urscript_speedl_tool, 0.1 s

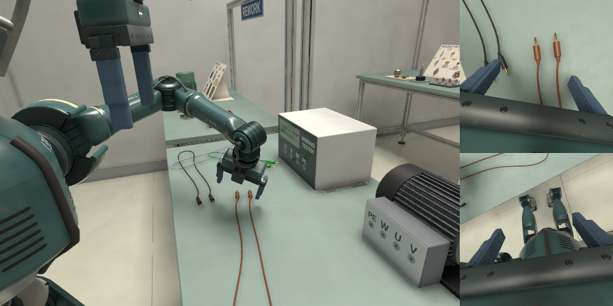R -126 77 370, 0 100 0, 3 0 -100, 110. L 0 407 741, -16 87 46, 89 33 -31, 110. Base. Camera 469, -2 38 93, 100 6 0

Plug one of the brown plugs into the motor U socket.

speedl(in_tool([0.000, 0.000, 0.000, 0.00, 0.00, 0.00]), a=5) # right
rq_move(0) # right
speedl(in_tool([0.044, 0.033, -0.007, 0.04, 0.39, -0.67]), a=5) # left
rq_move(0) # left
set_base([0.000, 0.000, 0.00])
